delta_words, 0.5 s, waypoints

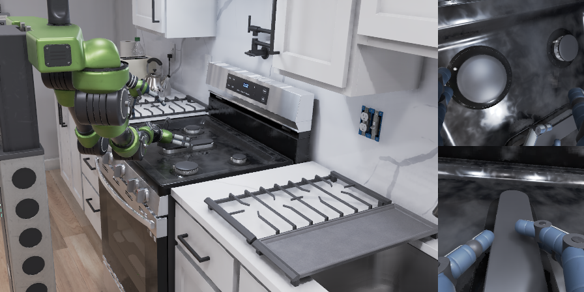R -119 713 2044, 84 33 42, 49 -17 -86, 34, tips 0 -27 145, 12 13 143, -12 35 147. L -306 604 2177, 29 89 34, 93 -34 9, 126, tips 0 75 145, 12 -74 147, -12 -74 147. Base. Camera 725, 1 34 94, 100 -3 0

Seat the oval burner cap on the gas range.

R right 6 down 4 away 3 tipnear 1 ccw 1 close 15t500515496i500500500m500475493 L right 0t500499500 B500500500
